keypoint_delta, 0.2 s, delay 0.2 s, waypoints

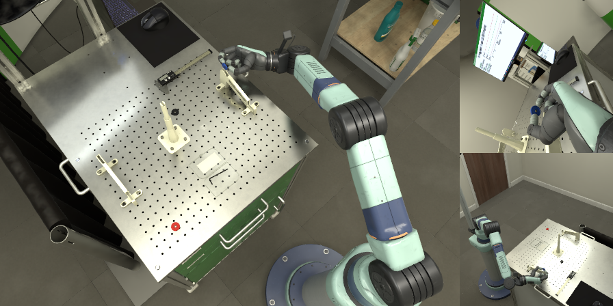R -15 817 651, -76 -6 -64, -65 7 76, 10, tips 17 29 107, 19 63 108, 6 45 64, -10 42 58, -22 41 52. Camera 914, 0 91 41, 100 -1 0

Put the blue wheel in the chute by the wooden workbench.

R500511502494495507506493492t500502498i501495498m500500500r501499500l501499501
